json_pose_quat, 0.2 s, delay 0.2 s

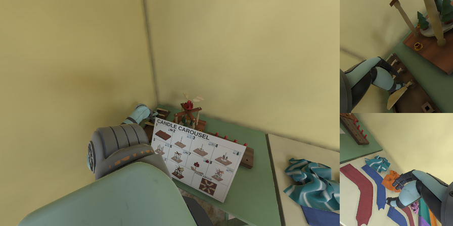R 482 -417 334, 9 -3 -100, 80 59 6, 32, tips 13 17 104, 20 61 105, 6 62 105. L 221 631 80, 0 0 -100, -81 -59 0, 5, tips 13 -27 104, 13 -53 105, 6 -36 62. Base. Head 61 41. Camera 52 74 678, 34 66 -67, 87 -48 -3
{"right": {"position": [0.482, -0.417, 0.334], "rotation": [0.045, 0.451, 0.891, 0.008], "gripper": 0.032, "thumb": [0.013, 0.017, 0.104], "index": [0.020, 0.061, 0.105], "middle": [0.006, 0.062, 0.105]}, "left": {"position": [0.221, 0.631, 0.080], "rotation": [0.001, 0.892, -0.452, -0.001], "gripper": 0.005, "thumb": [0.013, -0.027, 0.104], "index": [0.013, -0.053, 0.105], "middle": [0.006, -0.036, 0.062]}, "base": [0.000, 0.000, 0.000], "head": [1.066, 0.718]}

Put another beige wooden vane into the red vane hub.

{"left": {"position": [0.219, 0.630, 0.055], "rotation": [0.001, 0.894, -0.448, -0.001], "gripper": 0.004, "thumb": [0.013, -0.028, 0.105], "middle": [0.006, -0.037, 0.062]}}
